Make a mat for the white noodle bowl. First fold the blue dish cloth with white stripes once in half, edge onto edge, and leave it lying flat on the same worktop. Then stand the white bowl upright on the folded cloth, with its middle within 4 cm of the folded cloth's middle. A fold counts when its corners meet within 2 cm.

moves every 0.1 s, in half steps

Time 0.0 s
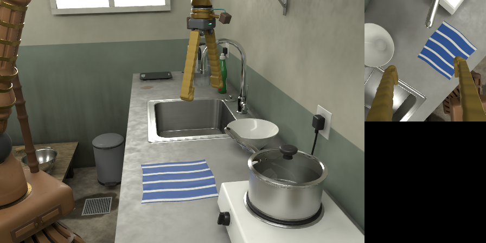C522 R514580498500600500438500422140

R500500500500500500460
R494510489500494500460
R487526469500484500460
R481538452500476500500
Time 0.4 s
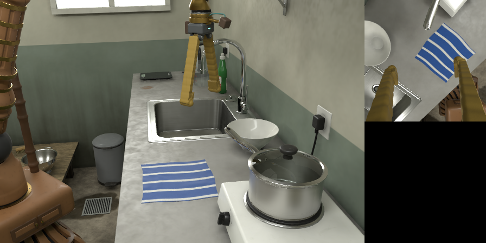C522 R513584493500600500444500417140

R477548439500470500500
R472556434498466500500
R470558429498466500500
R472556430498464500500
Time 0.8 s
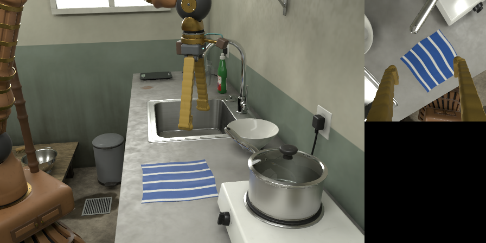C522 R508594481500600501464501407138

R474558432498464500460
R473556436498464502460
R476552443498464502460
R477554447498468500460
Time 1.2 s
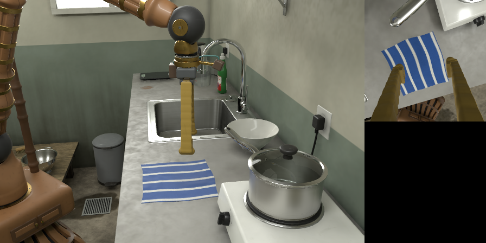C522 R502608465500600501494501400100

R479556447498472500460
R481566452498478500460
R480576454498486500460
R483576462498490500460
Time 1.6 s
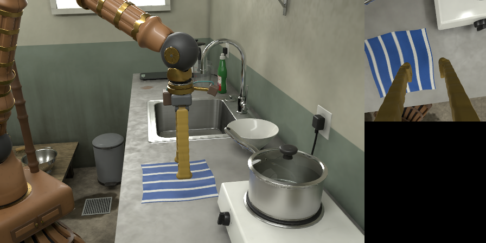C522 R498623455500600501509501400064

R489570473498492500460
R493558482498494500466
R496542489498496500500
R497524493
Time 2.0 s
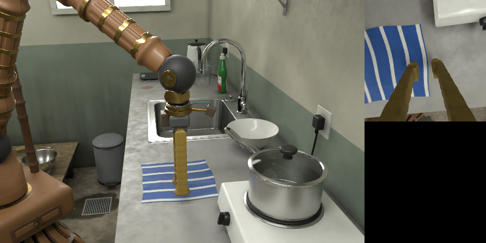C522 R496635451500600501513501401028

hold
R500500500
hold
R500500500
R500502500
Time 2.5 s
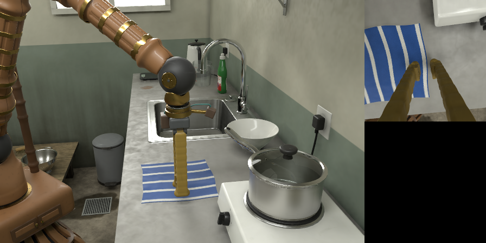C522 R496635451500600500513500401026

R500506500
R498510498
R498510498
R500508498
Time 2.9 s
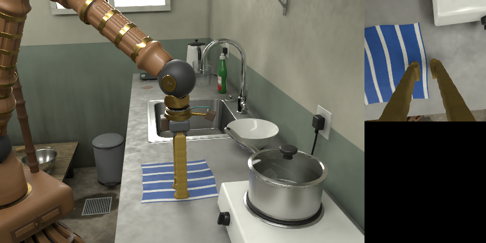C522 R496637451500600500513500401026

R500508498
R498510498
R498510498
R500510498
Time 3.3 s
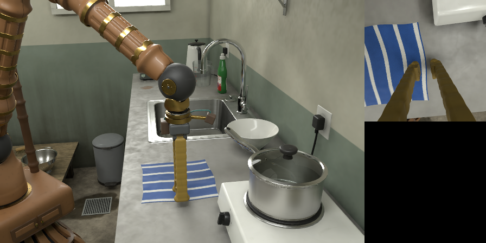C522 R496639450500600500513500401026

R500508500
R498508500
R498510500
R500510500
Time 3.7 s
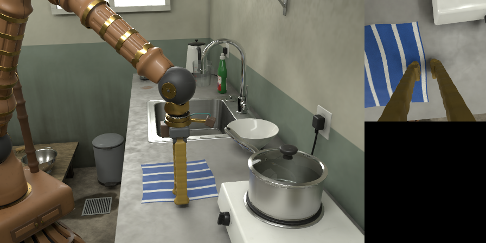C522 R496642450500600500513500401026

R500510500
R500510500
R500510498
R500500500
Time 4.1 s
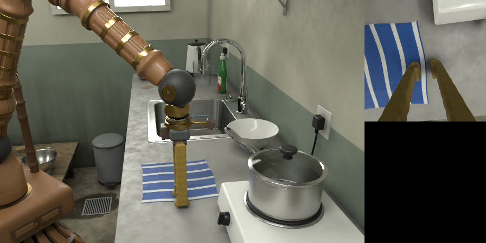C522 R496643450500600501513501401026

hold
hold
hold
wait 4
R500502498
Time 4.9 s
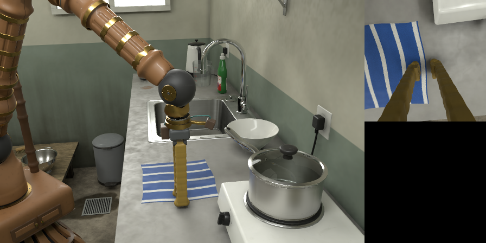C522 R496643450500600501513501401026

hold
R500504500498502500491
hold
R500504500500500500500
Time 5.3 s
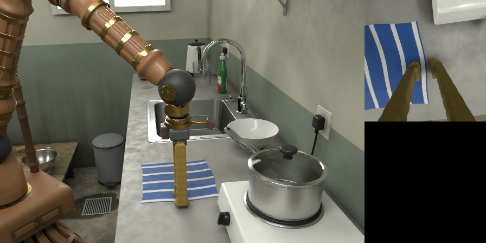C522 R496643450500600500512500401026

hold
hold
hold
R500502500498500500483
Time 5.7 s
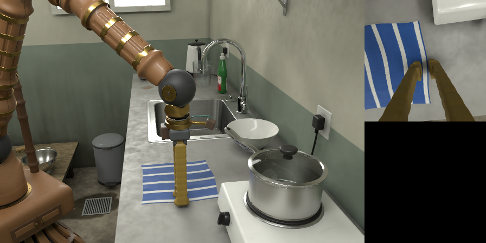C522 R496643450500600501513501401017

hold
hold
hold
R500504500
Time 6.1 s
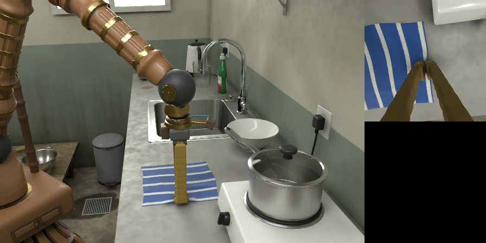C522 R496643450500600500512500401000

hold
hold
R500506500
hold
hold
R500504500
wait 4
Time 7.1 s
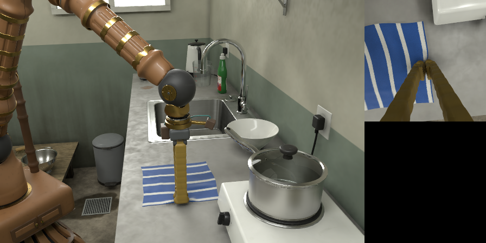C522 R496643450500600500512500401000

R500500502494500499500
R500498502486500499500
R499496504480500498500
R499492504474500497500
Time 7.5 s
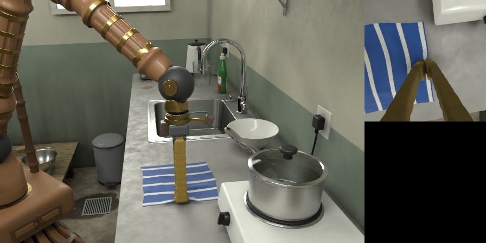C522 R496642450501599489512489401000

R499490506468500496500
R499488506466500498500
R499488506464500495500
R499492506462500495500
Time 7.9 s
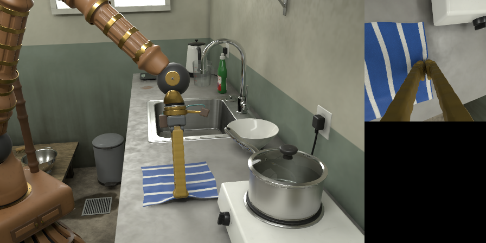C522 R496640452504593464511464407000

R499494506462500495500
R499494506464500497500
R499494506464500497500
R501496506462500495500
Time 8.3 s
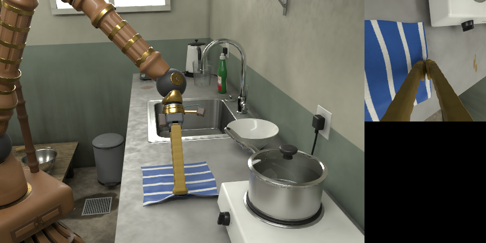C522 R496639453507580441510440421000

R501498506462500495500
R499498506464500495500
R499496508464500495500
R499496508462500497500
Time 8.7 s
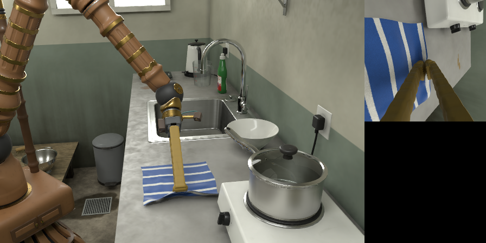C522 R495639454510564424508423437000

R499498508462500497500
R500498508464500495500
R499500508468500496500
R499500506474502497500
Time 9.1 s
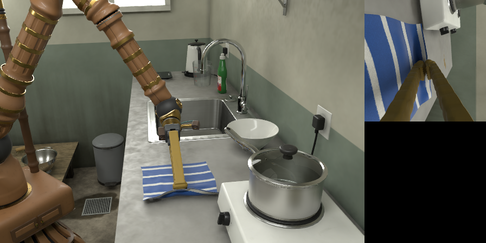C522 R495639456512540409505408460000

R499500504480502498500
R499498504484500499500
R500500502490500500500
hold
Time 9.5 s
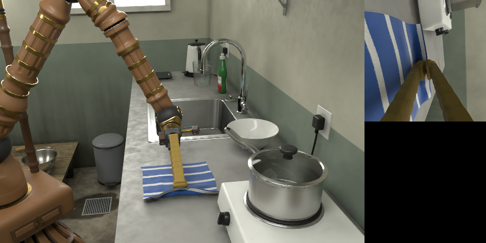C522 R495638457512531406504405469000

hold
hold
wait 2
R496496524
R493496548
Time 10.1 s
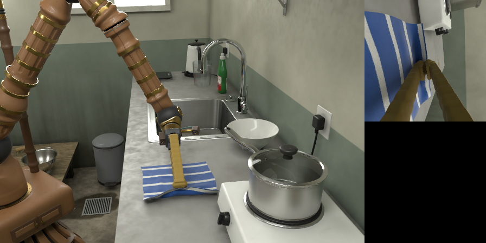C522 R495638459512531406504405469000

R494498556504500501500
R494500554506500501500
R494498554506500499500
R494500556
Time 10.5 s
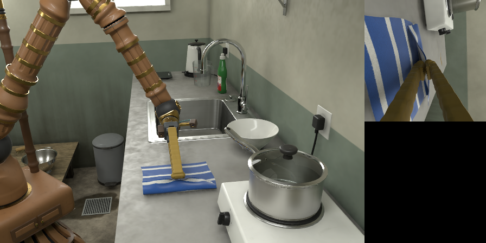C522 R494638471512534407504406466000

R494500556504500501500
R492502555
R492500553
R494500554504502501500
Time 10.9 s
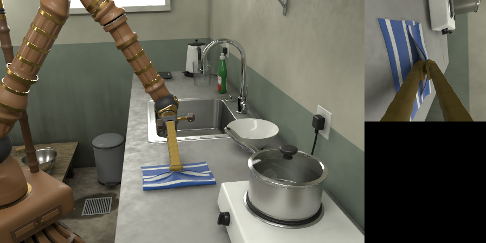C522 R492638483512535407504406465000

R494500556
R494502554504500501500
R494502554506500501500
R494500552508500501500
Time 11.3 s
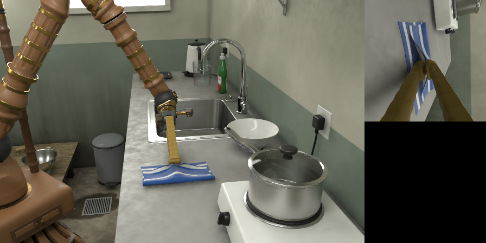C522 R490639495512538408505408462000

R495500548510500502500
R495500536510502502500
R498500520
R499500506504500501500
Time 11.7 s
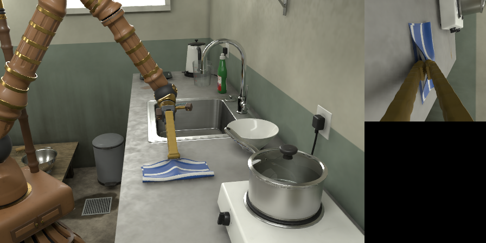C522 R489639503511543410505410457000

hold
hold
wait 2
R500500500500500500512
hold
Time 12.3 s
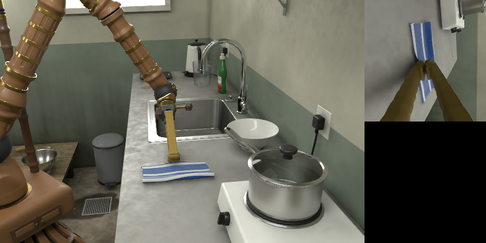C522 R489639503511544411506410456000

hold
hold
hold
R500500500
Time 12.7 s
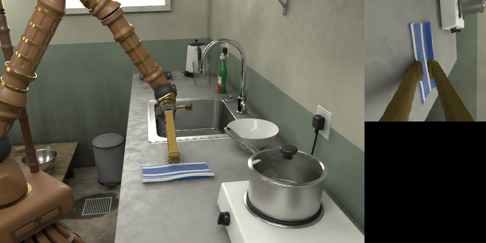C522 R489639503511544411506410456012

hold
hold
R497490514
R497478526500500500528
R497468526504500501500
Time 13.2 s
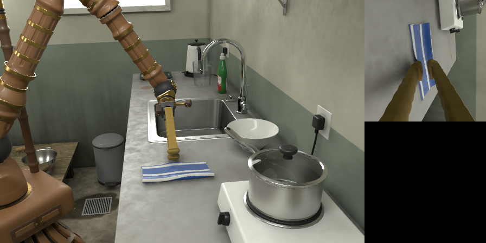C522 R489636506511544411506410456012

R497460516510500500500
R501444506520500502500
R508434500526498503500
R521440508524490504500
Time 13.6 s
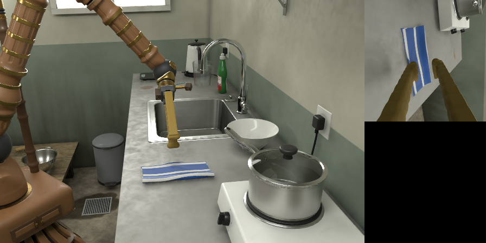C522 R490623508512557419508418443039

R536456523518480503500
R548472537511472504500
R555482545506464503500
R562490550504460501500
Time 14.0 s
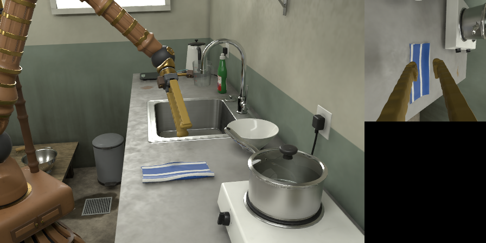C522 R501618516527563427524423441039

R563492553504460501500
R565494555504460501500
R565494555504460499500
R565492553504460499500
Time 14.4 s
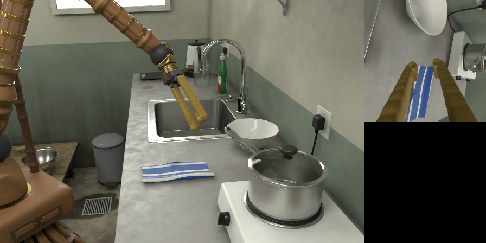C522 R513617527543565437539424447039

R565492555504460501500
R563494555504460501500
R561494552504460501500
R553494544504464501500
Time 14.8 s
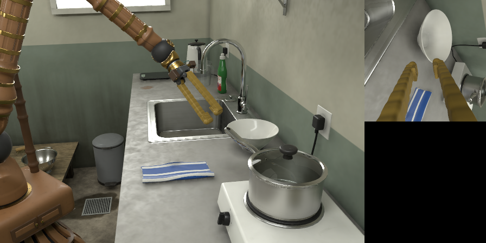C522 R527615539557567453553426459039

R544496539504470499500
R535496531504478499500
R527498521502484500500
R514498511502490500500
